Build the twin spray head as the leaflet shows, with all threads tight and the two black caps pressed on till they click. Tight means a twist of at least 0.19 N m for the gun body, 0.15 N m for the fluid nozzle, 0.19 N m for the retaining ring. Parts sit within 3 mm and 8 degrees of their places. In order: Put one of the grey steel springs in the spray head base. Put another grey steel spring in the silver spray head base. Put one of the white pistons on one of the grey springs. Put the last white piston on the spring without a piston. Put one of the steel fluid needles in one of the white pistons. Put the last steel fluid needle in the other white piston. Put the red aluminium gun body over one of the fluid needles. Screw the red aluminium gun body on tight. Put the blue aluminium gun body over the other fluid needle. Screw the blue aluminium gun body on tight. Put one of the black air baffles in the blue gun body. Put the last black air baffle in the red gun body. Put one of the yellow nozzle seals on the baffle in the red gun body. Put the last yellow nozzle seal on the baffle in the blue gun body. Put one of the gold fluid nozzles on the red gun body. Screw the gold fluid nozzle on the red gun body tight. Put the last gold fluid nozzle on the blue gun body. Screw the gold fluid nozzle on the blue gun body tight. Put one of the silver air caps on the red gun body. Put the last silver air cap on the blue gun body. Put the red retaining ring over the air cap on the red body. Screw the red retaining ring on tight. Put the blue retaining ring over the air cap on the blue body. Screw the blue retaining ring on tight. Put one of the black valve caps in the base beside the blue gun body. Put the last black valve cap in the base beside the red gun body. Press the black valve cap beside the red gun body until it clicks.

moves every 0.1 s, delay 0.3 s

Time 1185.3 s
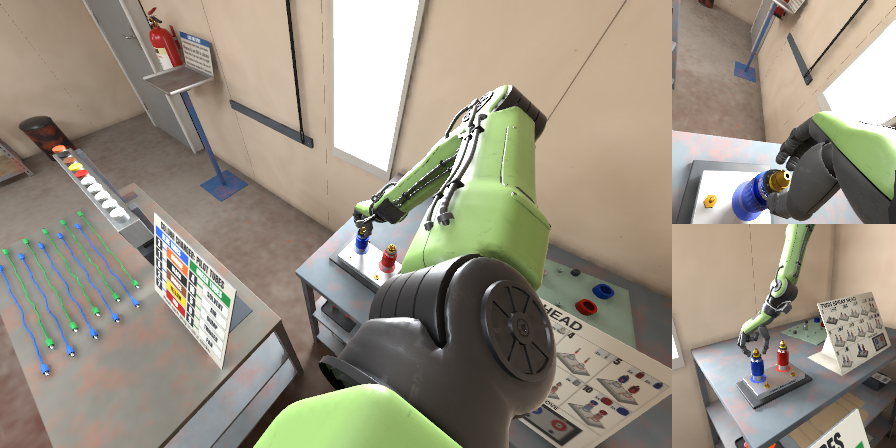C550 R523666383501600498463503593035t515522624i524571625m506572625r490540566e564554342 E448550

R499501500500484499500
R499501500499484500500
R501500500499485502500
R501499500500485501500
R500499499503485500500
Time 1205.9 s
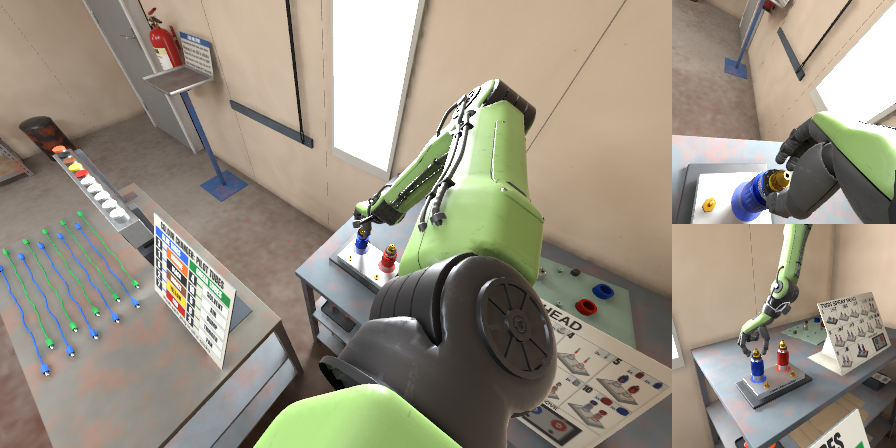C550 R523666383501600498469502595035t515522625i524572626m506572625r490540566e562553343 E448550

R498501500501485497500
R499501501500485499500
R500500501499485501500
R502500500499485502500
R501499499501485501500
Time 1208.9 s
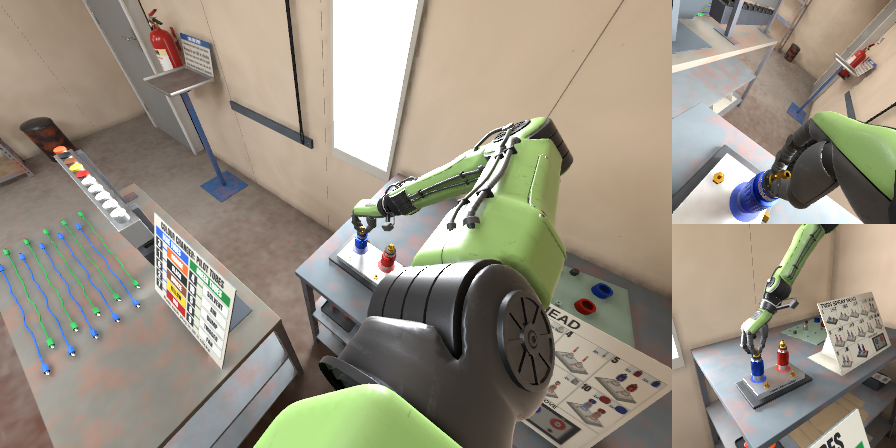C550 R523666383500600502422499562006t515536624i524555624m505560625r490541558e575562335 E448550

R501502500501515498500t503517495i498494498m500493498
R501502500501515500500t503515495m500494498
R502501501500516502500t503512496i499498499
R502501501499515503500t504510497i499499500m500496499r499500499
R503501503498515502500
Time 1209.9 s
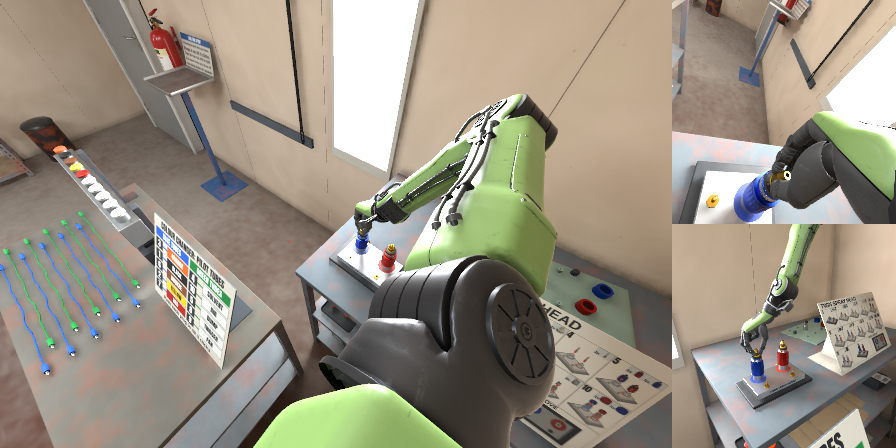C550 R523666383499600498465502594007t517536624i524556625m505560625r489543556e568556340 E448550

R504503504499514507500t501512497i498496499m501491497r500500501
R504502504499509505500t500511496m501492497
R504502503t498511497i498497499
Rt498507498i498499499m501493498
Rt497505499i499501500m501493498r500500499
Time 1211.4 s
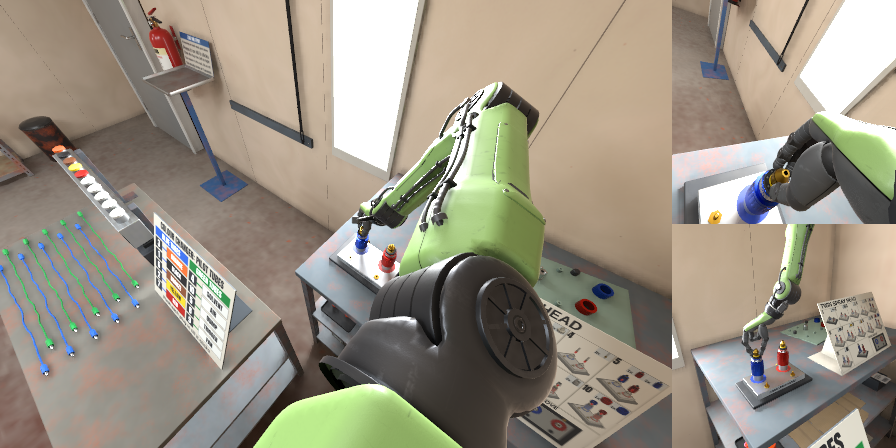C550 R524667382490599498491501600019t515530624i524564626m506565625r490541562e561553343 E448550

hold
hold
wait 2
R499500500500499499500
R499500500500494496500
R499500500501489493500
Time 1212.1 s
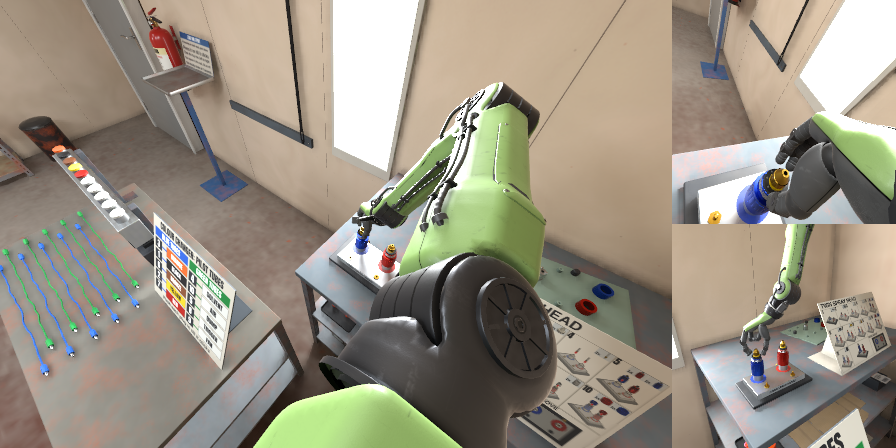C550 R524667382490599498491501600034t515522624i524572625m506572625r490540566e562554343 E448550

R499500500501486492500
R499499500500485494500
R500499500500485499500
R501499499500485503500
R501500499501485502500
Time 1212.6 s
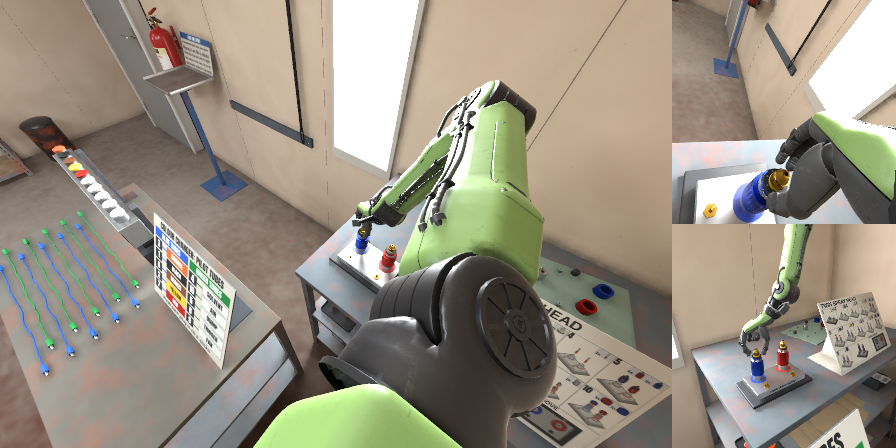C550 R524667383498600498478501598034t515522624i524572625m506572625r490540566e560553343 E448550

R500501499502485499500
R498501500501485498500
R497501501501485498500
R498500501499485499500
R501500500499485501500
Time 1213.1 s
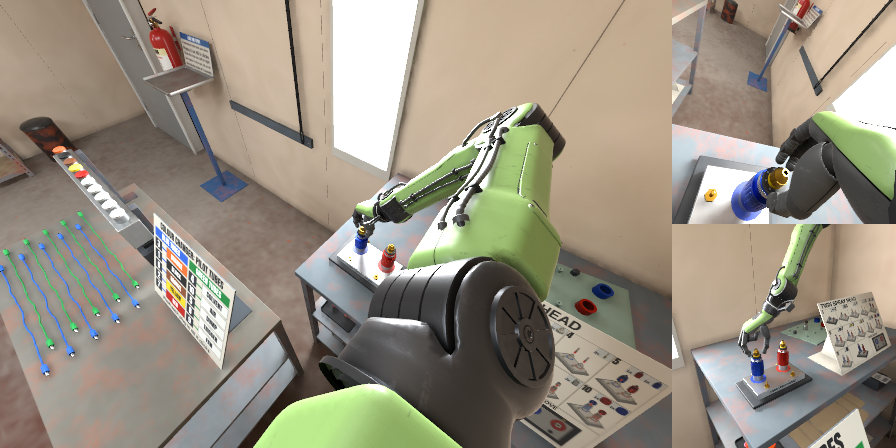C550 R523667383500600499452501588034t515522624i524572625m506572625r490540566e571559337 E448550

R501499499500485502500
R500499498501485501500
R500499499503485499500
R499500499504485498500
R499500499505486498500
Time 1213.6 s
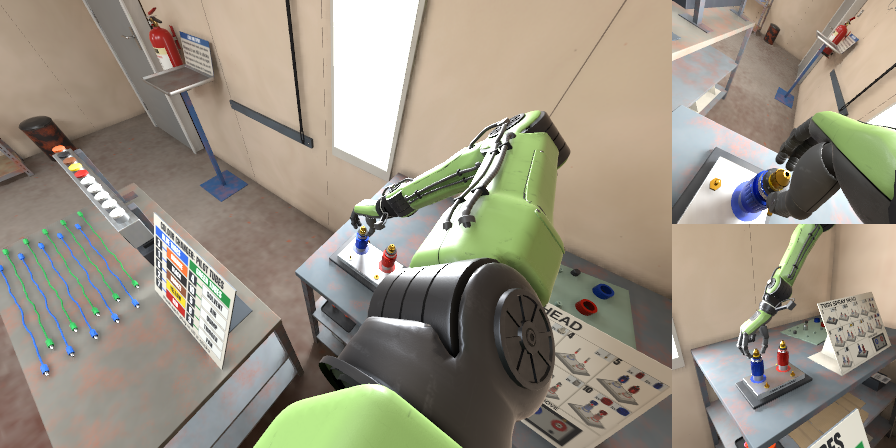C550 R523667383501600499432501574034t515522624i524572625m506572625r490540566e574561335 E448550

R500499499505486498500
R500499499504491499500
hold
R500500500
hold
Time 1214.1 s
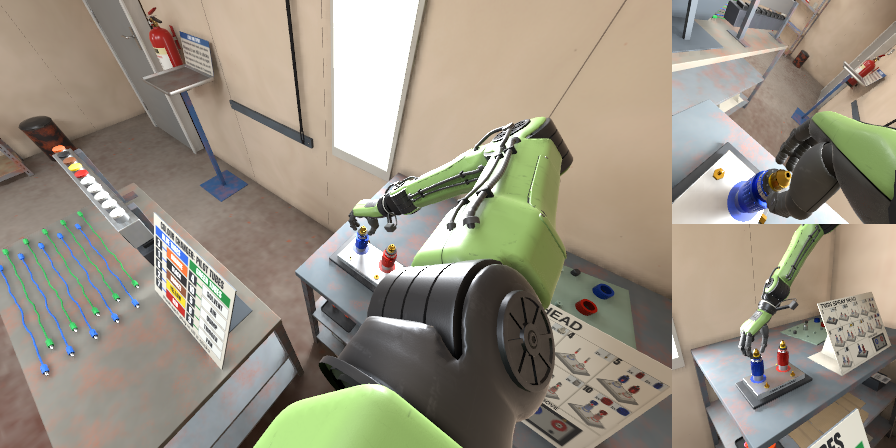C550 R523666382502600506414499551034t515522624i524572625m506572625r490540566e575562334 E448550

Rt500505500i500496500m500496500
Rt500512500i500488500m500488500
Rt500512500i500488500m500488500
Rt500502499i500498499m500499499
Rt501505498i499499499m500500499r500500498
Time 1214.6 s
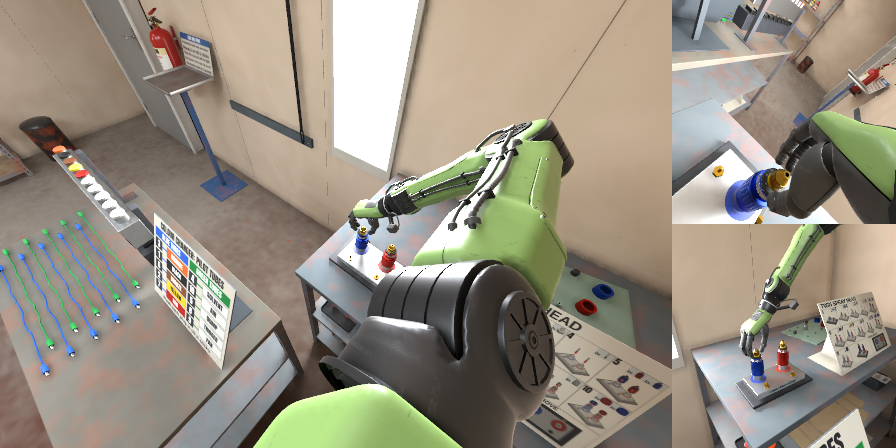C550 R523667383502600508413498548030t515525624i524570626m506569625r490540566e575563334 E448550

Rt501510497i499497499m500497498r500500497
Rt501512497i499495499r500500497
Rt501512497m499496499r500500497
R499500500499501500500i499495499m499496499r500500497
R499500500497506501500r500500497
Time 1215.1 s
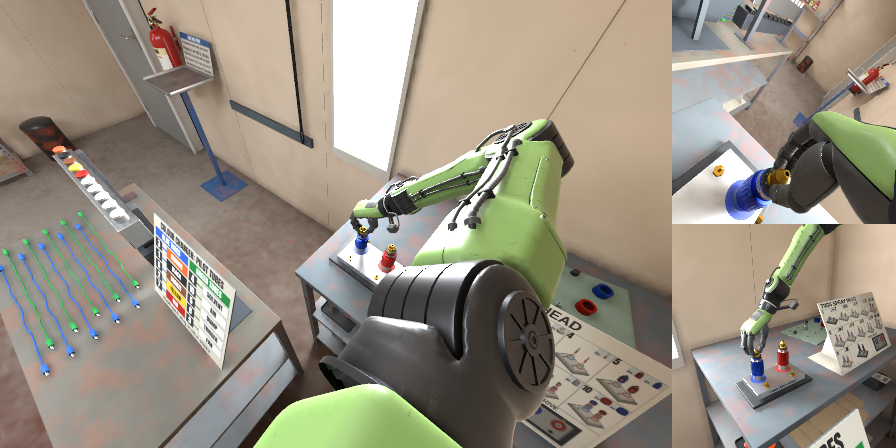C550 R523667383502600508413498549015t515532624i523562625m507561624r490540564e575563334 E448550

R499500501496511501500i499494498r500500497
R500500501495514502500t501511497m500496499r500501497
R500501501495515502500i500496499r500501497
R500501501496515501500
R500501501498515500500r500501498
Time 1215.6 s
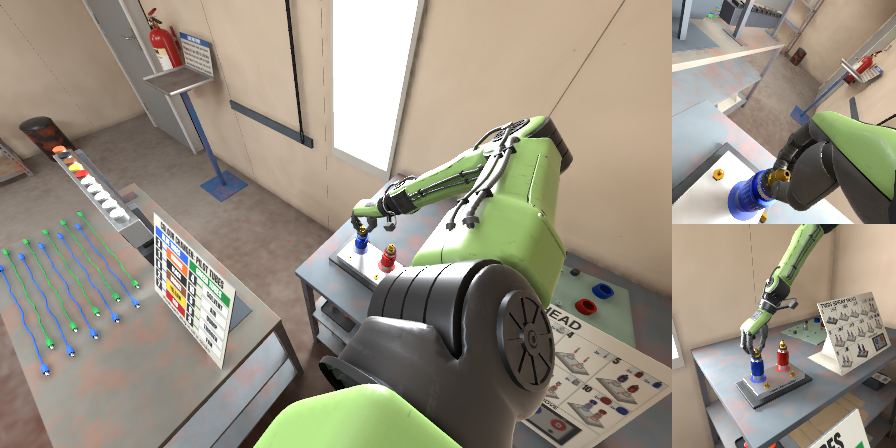C550 R523666383502600504418499558008t515535623i523559624m505559624r490540559e574562335 E448550

R499502501500515499500t502510497i499496499m501496499
R499501500501515499500t502510497r500502499
R500501499501515499500t502512497
R499501499500515501500
R499501499499515503500i499495499m500498499
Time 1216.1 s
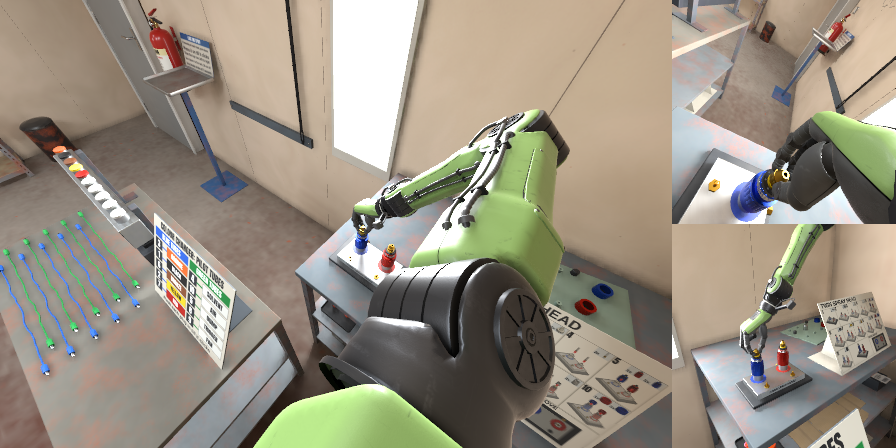C550 R523666384501600499437501577009t513535624i525559625m505557624r490542556e573560337 E448550

R500500499498515503500m500497499
R500500499498515499500t505512497
R498501500499515496500i499495499
R497501500500515499500m500495498
R498501499500514503500
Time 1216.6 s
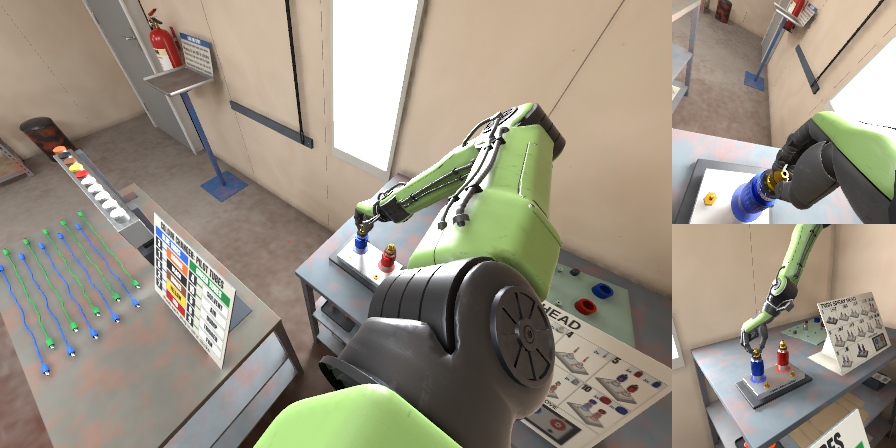C550 R524666383497600498460501592005t511537623i524558625m506558624r490544556e571559338 E448550

R499501499500509503500t506511497i498496499m500497499
Rt506502500i499500500m500500501
Rr500499502
Rt505501500r500498504
Rr500498505
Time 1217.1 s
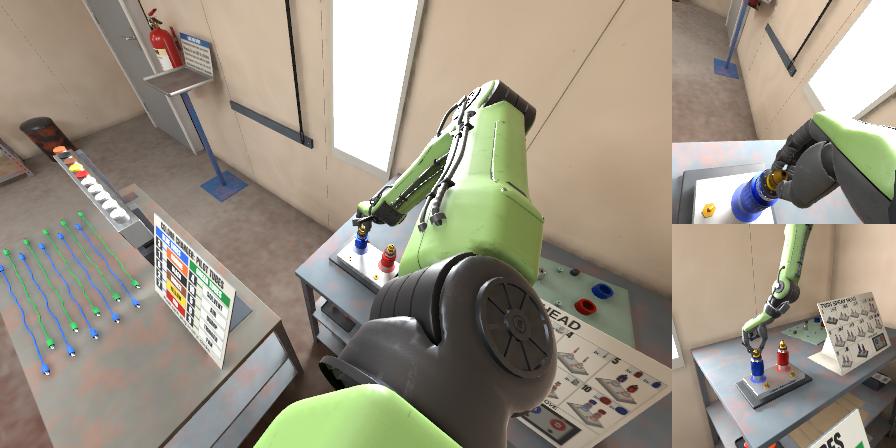C550 R524666383497600498481501598005t510537623i524558625m506557624r490544556e560553344 E448550

Rt502505499r500499504
R500501500500500500500t502508498i499497499m500497498
Rt502510498i499496499m500496498r499500500
Rt502504499i499501500m501500499r500500501
Rt502495500i499509500m501507500r500499503
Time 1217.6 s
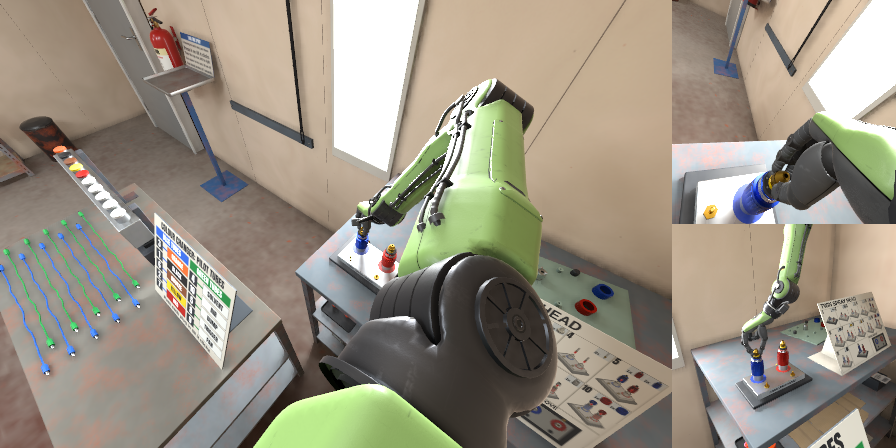C550 R523666383497600498481501598010t513533625i524558625m506559626r490541561e560553344 E448550

Rt502488500i499513500m501512500r501499505
Rt501487500i500512500
Rr500500502
Rt500497500
hold
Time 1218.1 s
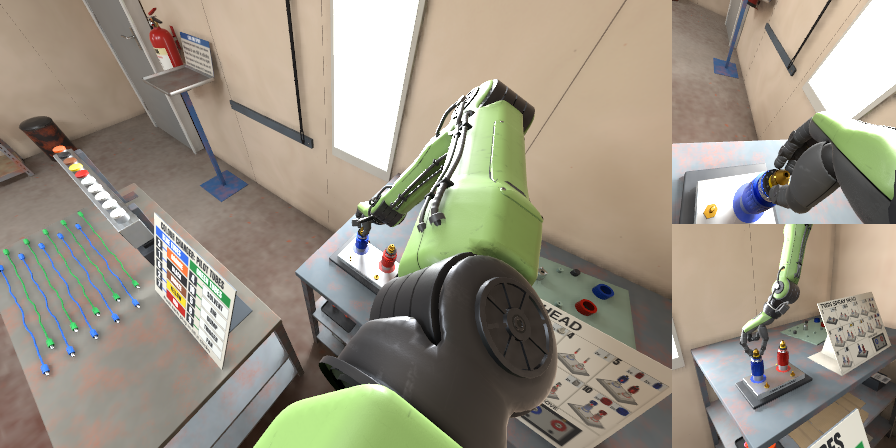C550 R524667383497600498481501598026t515527625i523568625m507568625r490540565e560553344 E448550

hold
hold
hold
hold
hold
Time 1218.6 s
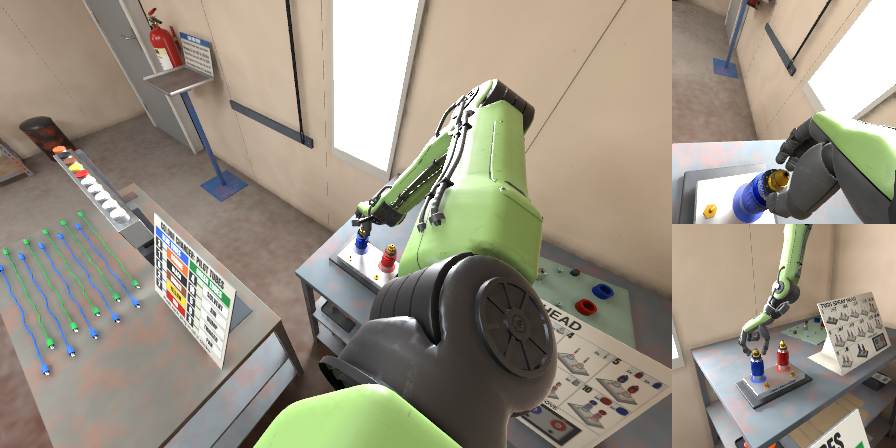C550 R524667383497600498481501598035t515522624i524572625m507571625r490540566e560553344 E448550

R499500500
hold
hold
hold
R500500500500494498500
R500500499500488496500
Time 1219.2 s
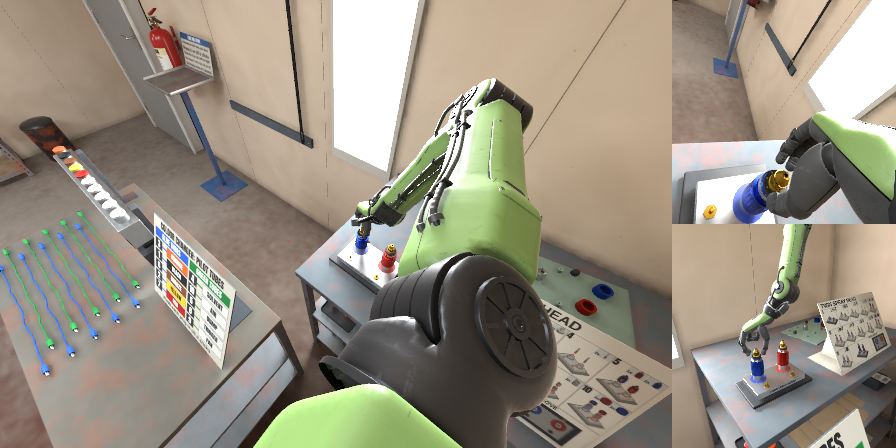C550 R523667383497600498481501598035t515522624i524572625m507571625r490540566e559553344 E448550

R501499500500485499500
R501500500500485503500
R501501499501485502500
R500501499502485499500
R498500500502485498500
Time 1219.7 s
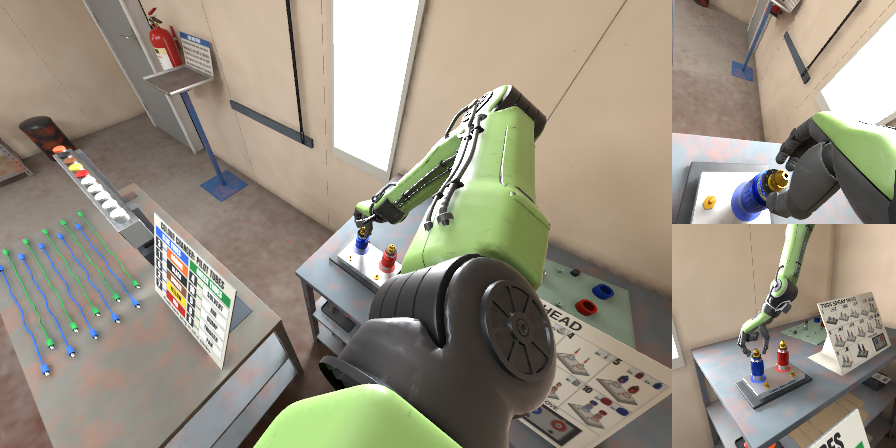C550 R524666383500600498468502595035t515522624i524572625m507571625r490540566e564554342 E448550

R497500500501485498500
R498500500499485499500
R501500500498485501500
R501500500500485502500
R501500499502485501500
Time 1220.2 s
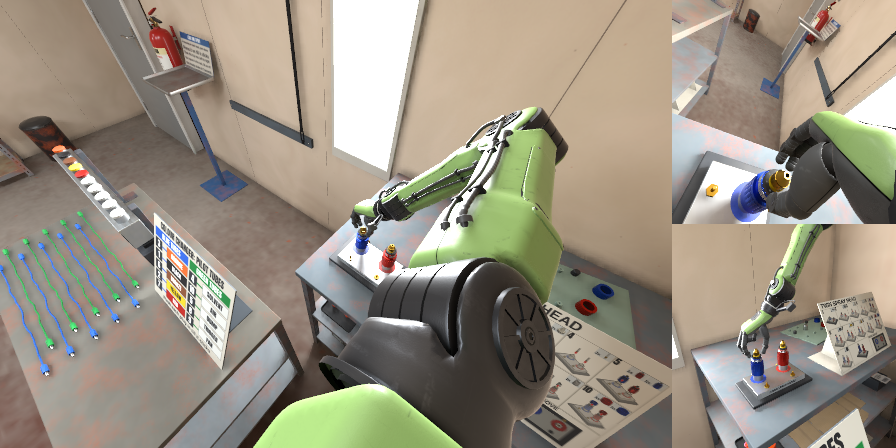C550 R523667383502600499441501581035t515522624i524572625m507571625r490540566e573559336 E448550

R500499499503485499500
R499499499504485498500
R499499499505485498500
R499500498505486498500
R500500499503491499500
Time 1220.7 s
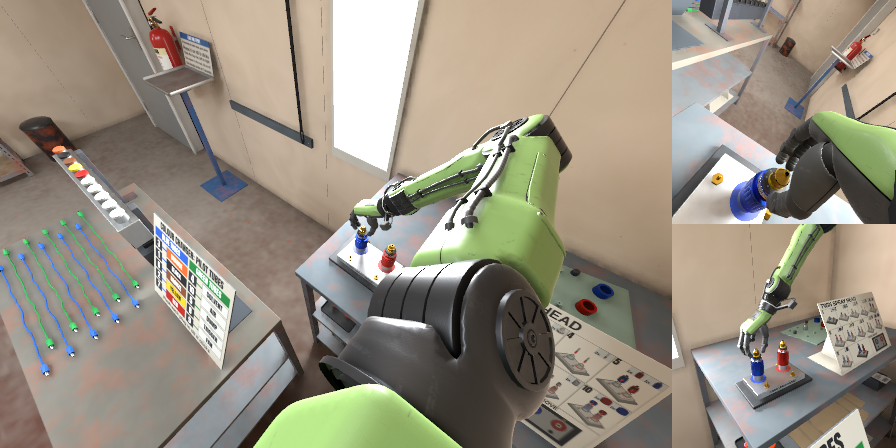C550 R523667383501600502421500562035t515522624i524572625m507571625r490540566e574561335 E448550

hold
hold
hold
Rt500509500i500492500m500492500
Rt500513500i500488500m500488500
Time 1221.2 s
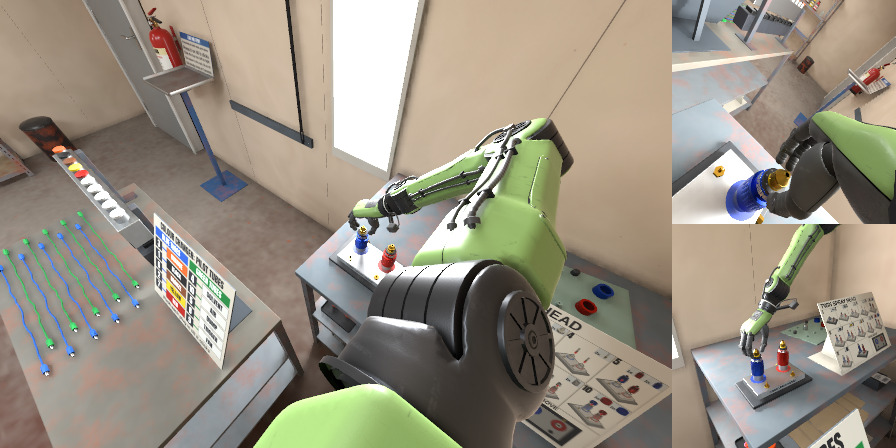C550 R523666382502600508412498548035t515522624i524572625m507571625r490540566e575562334 E448550

Rt500512500i500488500m500488500
Rt500504499i500498499m499499499
Rt501509497i499496498m499497498r500500498
Rt501514496i499494498m500494498r500500497
Rt501511497m500494499r500500497
Rt500508498i499497500m500497500r500500497
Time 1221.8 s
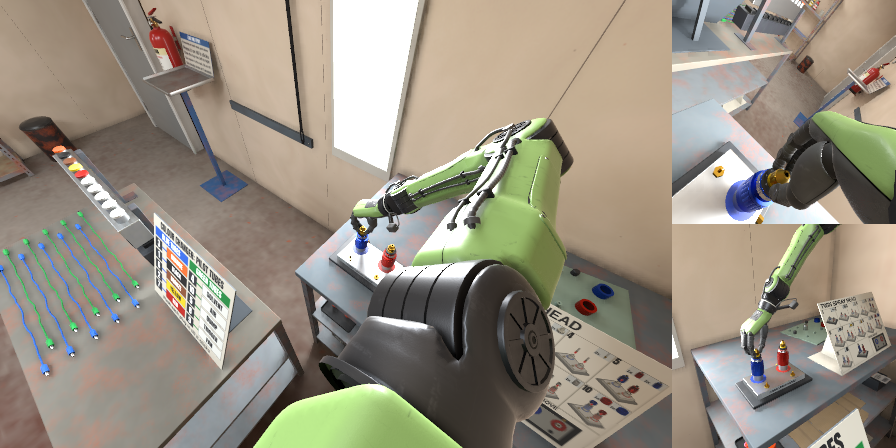C550 R523666383502600508413498549014t515532625i524561625m506560625r490540566e575562334 E448550

Rt501509498i499498500m500497499r500500497
R499500501t501511497i499497499m500496498r500500497
Rt501512496i499496499m500495498r500500497
Rr500501497
R498499501r500501497
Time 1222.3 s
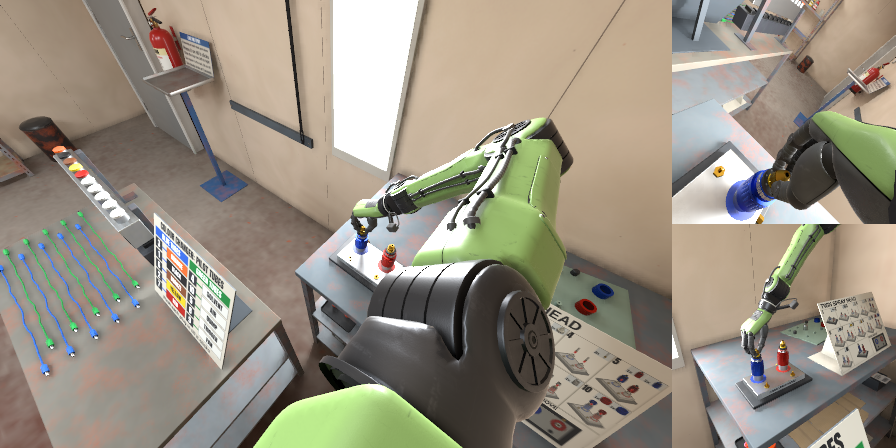C550 R523666383502600507413498549008t515535624i523558625m506559625r490540562e575562335 E448550

Rt502512496
Rr500501498
hold
Rr500502499
hold
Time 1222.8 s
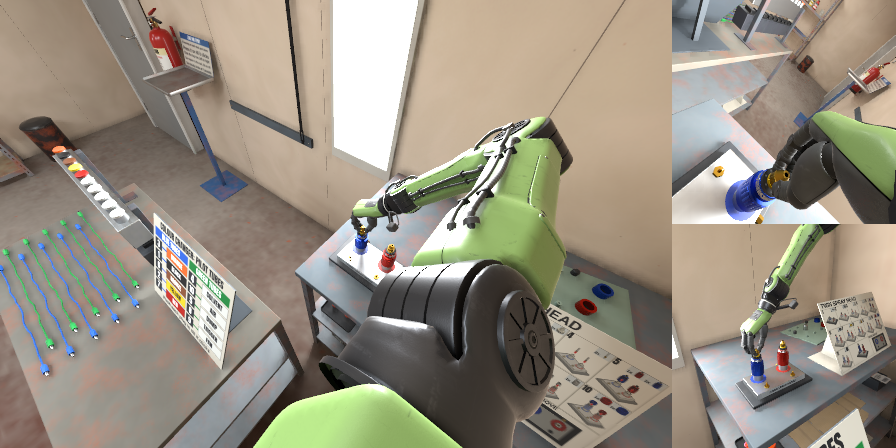C550 R523666383502600507413499549007t514536624i523557625m506558624r490542556e574562335 E448550

R498496501
R498495501
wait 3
R498497501t501506498i500498499m500498499
Rt500499500i500501500m500500499
Rt500498500i500502500m500502500
Rt500498500i500503500m500504500
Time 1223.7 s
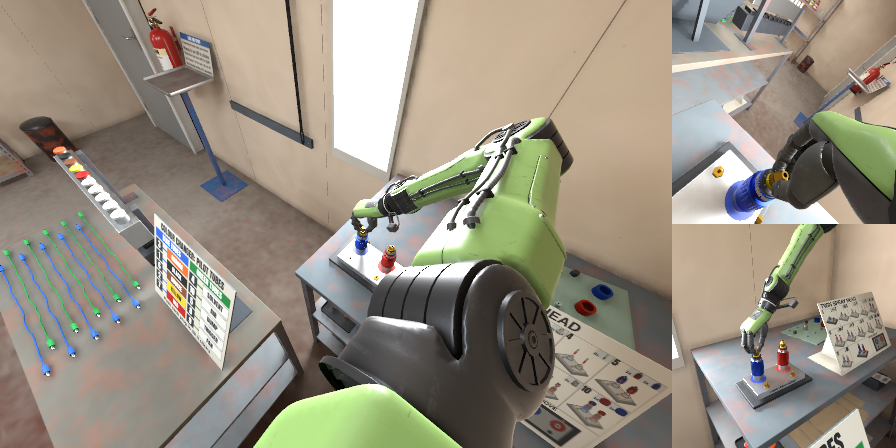C550 R523666382502600507413499549007t515535624i523558625m506558625r490544556e575562334 E448550

Rt500498500i500504500m500505501
Rt501493500i500509501m500509501r500499503
Rt501489500i500510501m500510501r500497506
Rt501491500i500508500r500497506
Rt500496500m500504500r500498506
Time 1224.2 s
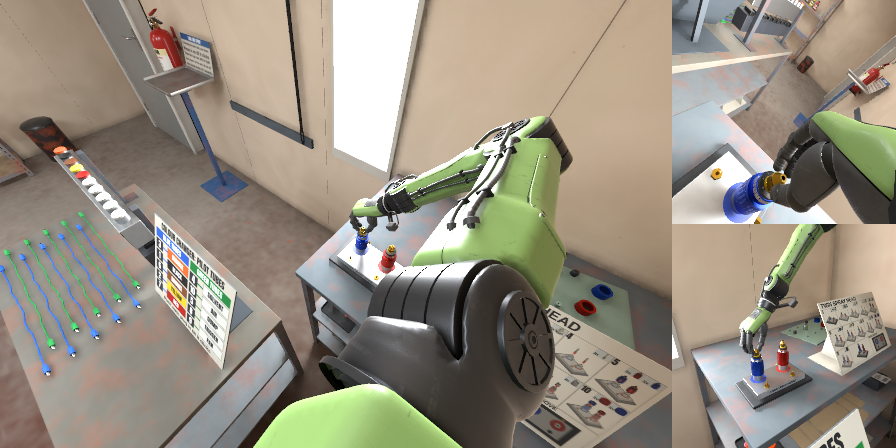C550 R523666383502600507413499549016t514531624i523562625m506562625r490544556e575562335 E448550

Rr500500505
Rr500500503
hold
Rr500500501
hold
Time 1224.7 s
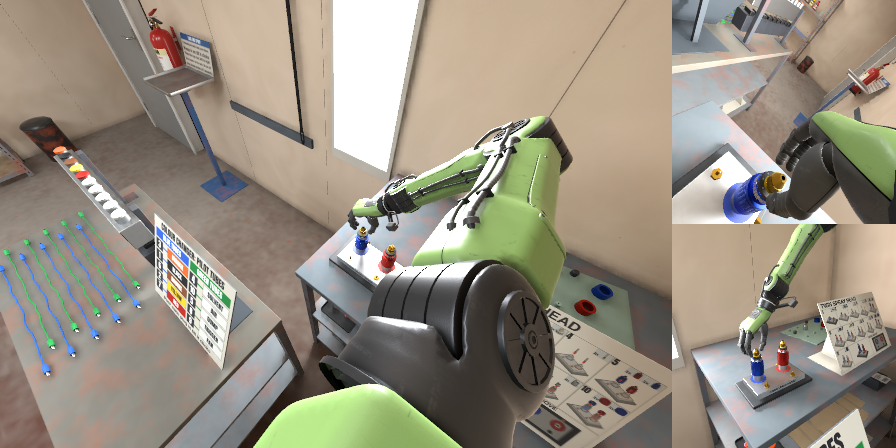C550 R523666383502600507413499549035t515521624i523571625m506572625r490540565e575562335 E448550

hold
hold
R500501499
R500502499
R500502500
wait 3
R501501499t500503499m500498499
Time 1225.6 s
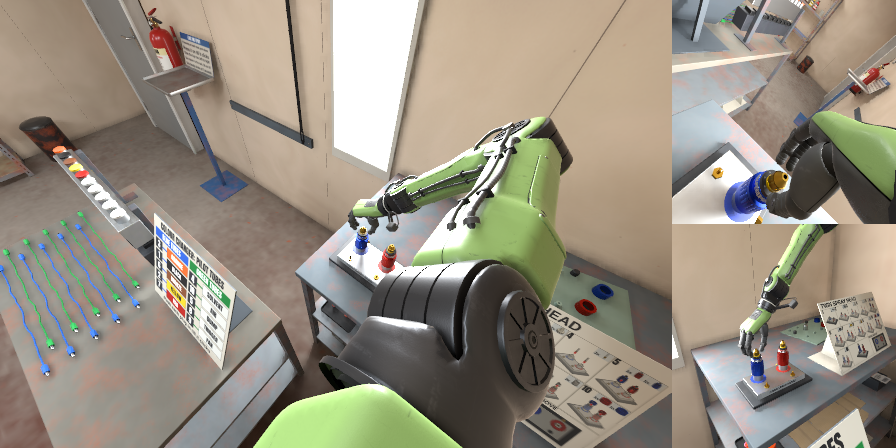C550 R523666383502600507413498549035t515521624i523571625m506572625r490540566e575562334 E448550

R501501498t501511498i500496499m500495498r500500498
Rt500507500i500493500m500493500r500499500
R500500499t500509501i500490501m500490501r500500501
Rt499507501i500490501m500490501r500500501
Rt500503499i500499499m500499499
Rt501514495i499496497m500497497r500500497
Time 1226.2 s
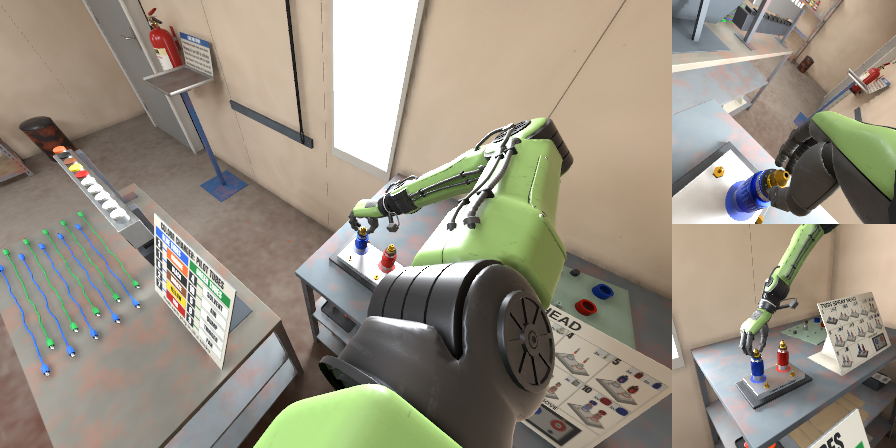C550 R523666382502600507413499549022t516529624i524566625m506566625r490540566e575562334 E448550

Rt503526488i498490495m499491494
Rt504528487i498488495m499488494r500500497
Rt504529487i498486495m500486494r500500497
Rt504527488i498485495r500500497
R498499501500501500500r500500497
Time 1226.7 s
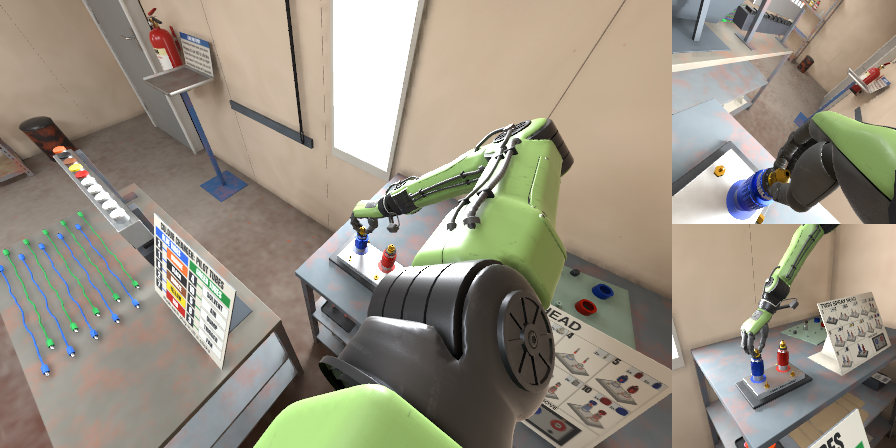C550 R523667382502600507413499549012t515534623i523562624m506561624r490540564e575562334 E448550

R499499500498506501500t503528487i497486495r500500497
R499500500496512502500
R499500501495516502500i497487495m498487494r500501497
R499500501495516502500
R500501501496516501500t506529487
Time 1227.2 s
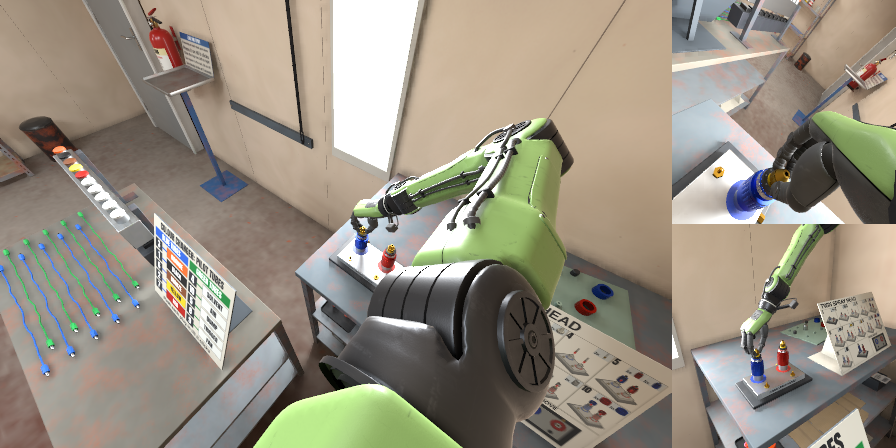C550 R523667382502600505415499553011t515534623i524560624m507560624r490540559e575562334 E448550

R500501502497516500500t507529487r500501499
R499501501499517499500
R499500501501517498500
R500500501501517500500
R501500501500516502500
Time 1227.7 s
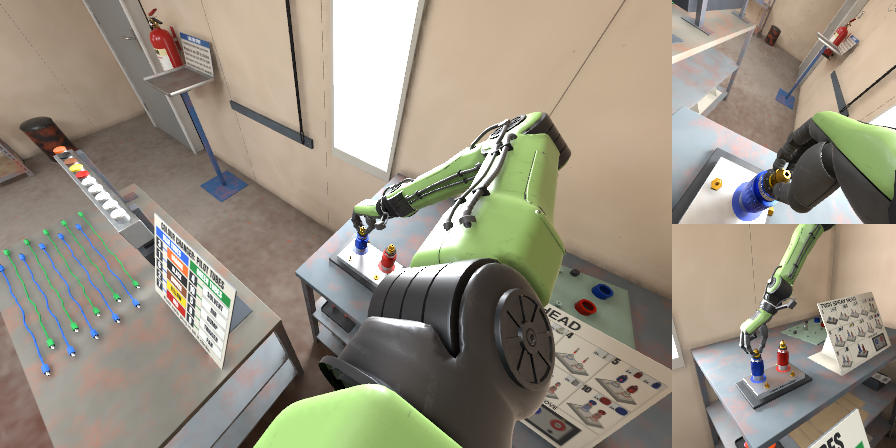C550 R523667383500600498434501575011t513534623i524560624m505560624r490542556e573561336 E448550

R501499501498516501500t509530487r500501500
R500499501498515499500
R499500501499510498500t511529487
Rt510528487i497486495m500486494
R499500500499501500500
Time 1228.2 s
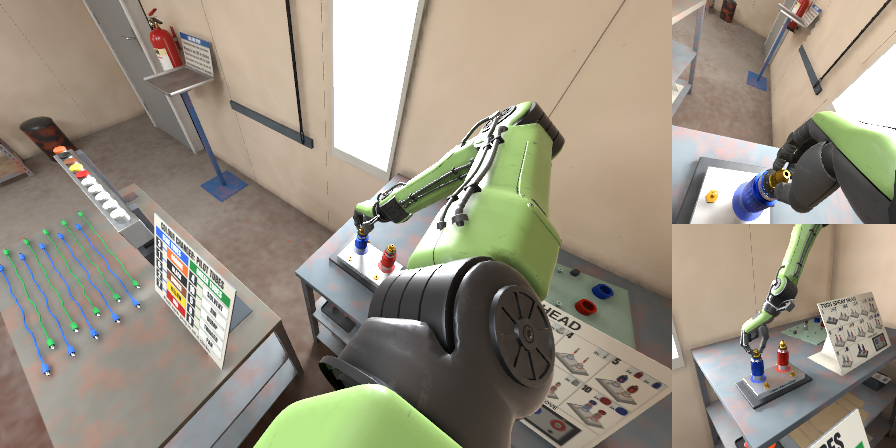C550 R523667382499600498458502591010t511535623i524560624m505560624r490543556e570558338 E448550

hold
hold
hold
hold
hold
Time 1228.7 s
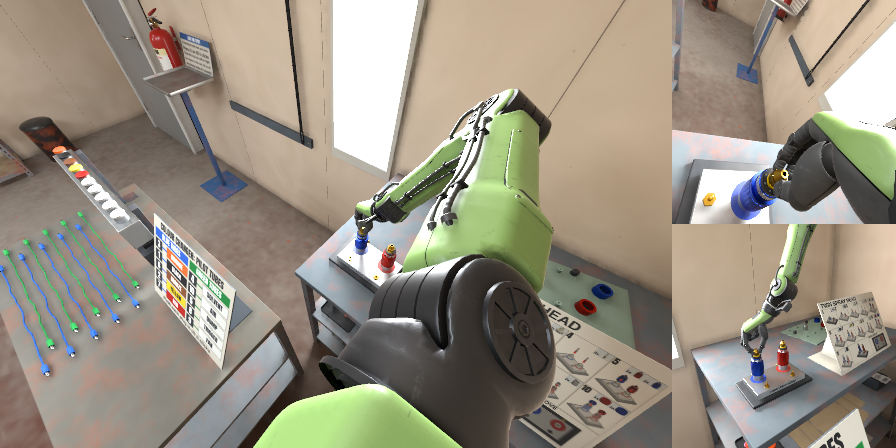C550 R524666383500600497464503593007t513536623i523558624m506558624r490543556e565555341 E448550

Rt511529486
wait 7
R498500499501505499500
R498500499501510499500
R498501499500512501500
R499500499499512505500t512529486m499486492
R499500499499513507500
R500500499499512507500
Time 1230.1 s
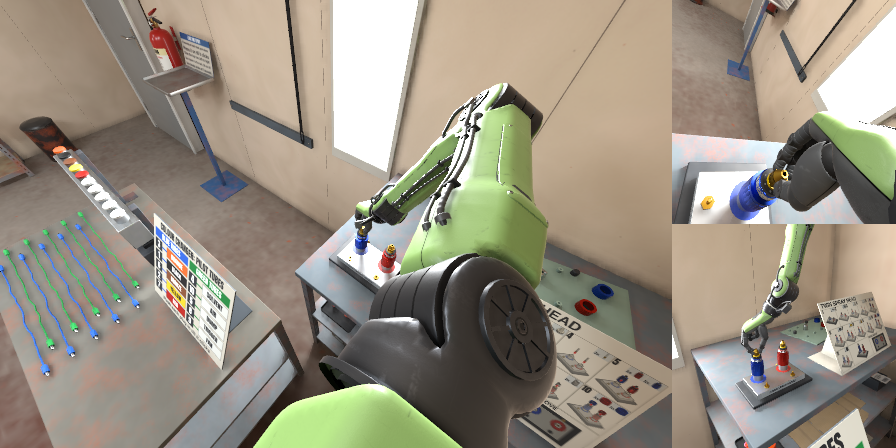C550 R524666383501600499470502595007t513536623i523558624m506558624r490543556e562554342 E448550

R499500499499508504500
Rt514529486
hold
hold
Rt508515495i499493498m500493497
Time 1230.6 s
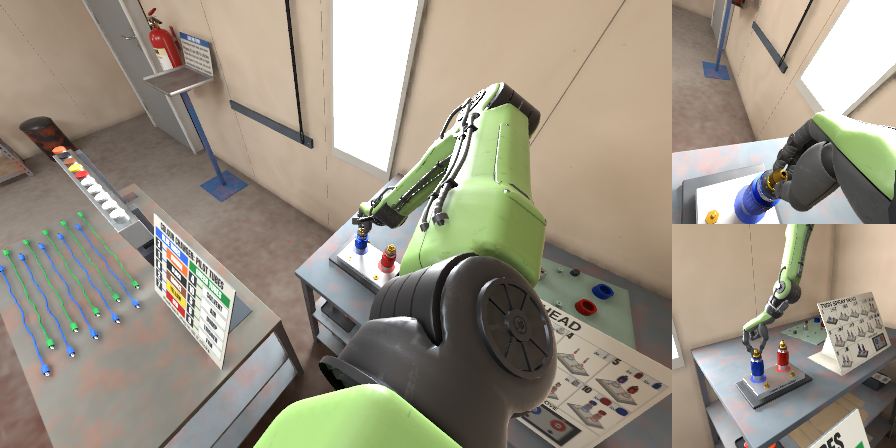C550 R524666382491600499489501599006t512536623i523558624m506558624r490543556e561554343 E448550

Rt499500500i500499500m500500501
Rt500499500i500501500m500502500
Rt501497500i499503500m500503500
Rt502495500i499505500m500504500
Rt502488501i500512500m500512500r500498504
Rt502489501i501509500m501511500r500497506
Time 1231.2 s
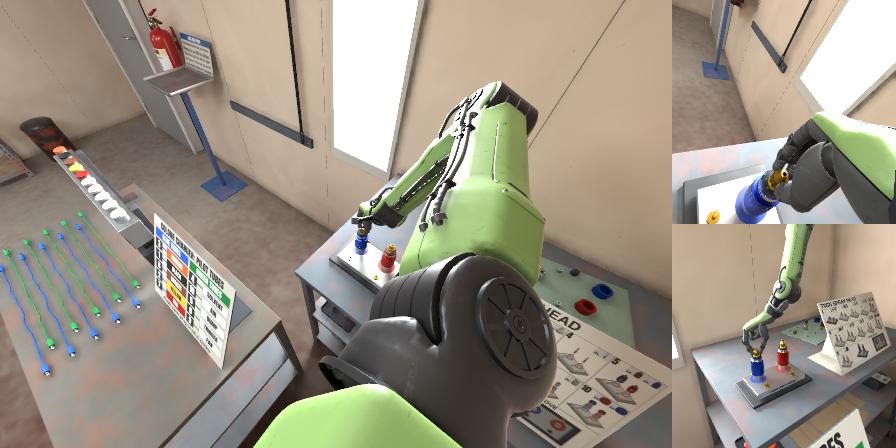C550 R523666383491600498489501599010t511534623i524559625m505560625r490543556e561553343 E448550

Rt502493501i501506500r500498507
Rr500499506
Ri500501500r500500504
hold
hold
